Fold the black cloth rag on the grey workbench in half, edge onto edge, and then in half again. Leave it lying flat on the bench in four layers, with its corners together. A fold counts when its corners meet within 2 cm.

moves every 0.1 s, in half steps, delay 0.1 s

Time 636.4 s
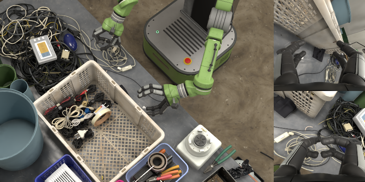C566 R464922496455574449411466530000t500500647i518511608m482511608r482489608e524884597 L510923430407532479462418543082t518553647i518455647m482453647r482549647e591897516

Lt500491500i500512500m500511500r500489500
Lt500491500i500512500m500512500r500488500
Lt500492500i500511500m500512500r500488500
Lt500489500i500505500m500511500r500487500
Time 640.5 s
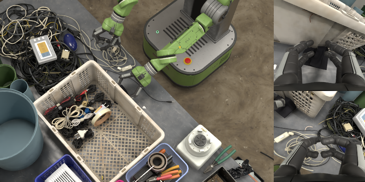C566 R463922496455574449411466530000t500500647i518511608m482511608r482489608e524884597 L484931446423540451438468571030t518523647i518477647m482477646r482523646e587899531

L500504503
L498510501
L500512500
L500514500
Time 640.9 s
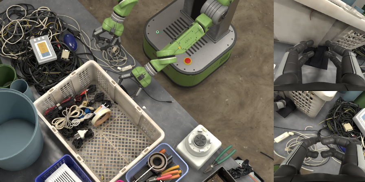C566 R464922496455574449411466530000t500500647i518511608m482511608r482489608e524884597 L484933446423540451438468571030t518523647i518477647m482477646r482523646e587900531

L500514500
L500512500
L501506502
L501502502
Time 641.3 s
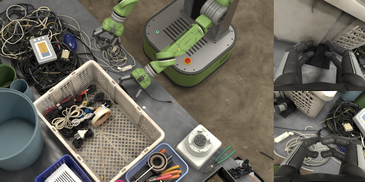C566 R463922496455574449411466530000t500500647i518511608m482511608r482489608e524884597 L484936446423540451438467571030t518523647i518477647m482477646r482523646e587901530

L501500502499500498500
hold
hold
hold
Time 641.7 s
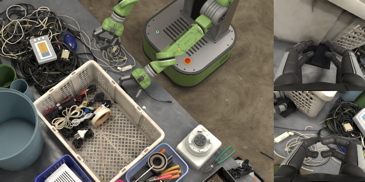C566 R463922496455574449411466530000t500500647i518511608m482511608r482489608e524884597 L484936446423541451438468571030t518523647i518477647m482477646r482523646e587901530

hold
L500500503
hold
L501502502
hold
L501502502
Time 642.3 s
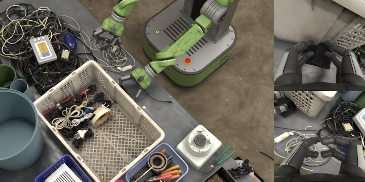C566 R463922496455574449411466530000t500500647i518511608m482511608r482489608e524884597 L484937446423541451438468571030t518523647i518477647m482477646r482523646e587901530

hold
hold
L500500500i500501499
L500502500t500495500i500506500m500504500r500495500
L500506497
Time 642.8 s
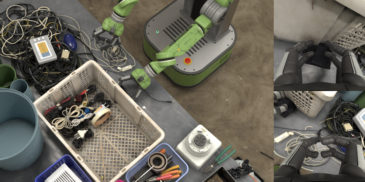C566 R464922496455574449411466530000t500500647i518511608m482511608r482489608e524884597 L484937446423541451438468571029t518523647i518478647m482478646r482523646e587901530

Lt500495500m500504500
Lt500499500i500501499m500500501r500499500
Lt500496499i500507498m500505499r500494498
Lt500499500i500501500m500501501r500498500
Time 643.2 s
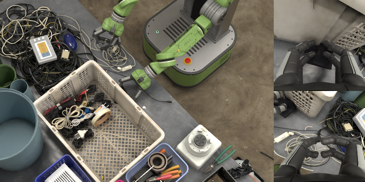C566 R464922496455574449411466530000t500500647i518511608m482511608r482489608e524884597 L484937445423541451438468571019t518518646i518483646m482482646r482518646e586901530

L500502503t500501500m500499500r500501500
L500498503t500507501i500492501m500492501r500508501
L500496503501500502500t500516501i500483501m500483501r500517501
L501494502t500521500i500478500m500478500r500521500
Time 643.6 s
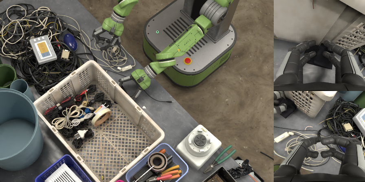C566 R463922496455574449411466530000t500500647i518511608m482511608r482489608e524884597 L484937445423541451438468571023t518520647i518481647m482482646r482520646e586901530

L502492503t500517500i500481500m500479500r500517500
L498492507494498502500m500481500
L493492511487496503500m500485500
L487494513481496505500m500488500r500502500
